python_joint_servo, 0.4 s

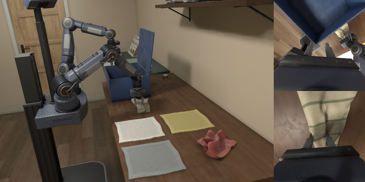R joints -20 69 -1 72 -24 48 -53, 547 0 16, 1 0 -100, 100 0 1, 42. L joints -27 13 -16 99 -17 73 63, 416 191 302, 0 0 -100, 71 -70 0, 40. Torso joints 546. Base. Camera 247 -1635 711, 17 93 -33, 98 -20 -8
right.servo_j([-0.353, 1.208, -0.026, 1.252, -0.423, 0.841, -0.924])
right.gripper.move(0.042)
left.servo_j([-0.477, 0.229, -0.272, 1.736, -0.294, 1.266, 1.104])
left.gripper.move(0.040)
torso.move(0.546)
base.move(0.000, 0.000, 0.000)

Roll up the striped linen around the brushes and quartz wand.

right.servo_j([-0.354, 1.207, -0.026, 1.255, -0.424, 0.839, -0.923])
right.gripper.move(0.036)
left.servo_j([-0.478, 0.227, -0.272, 1.739, -0.295, 1.266, 1.105])
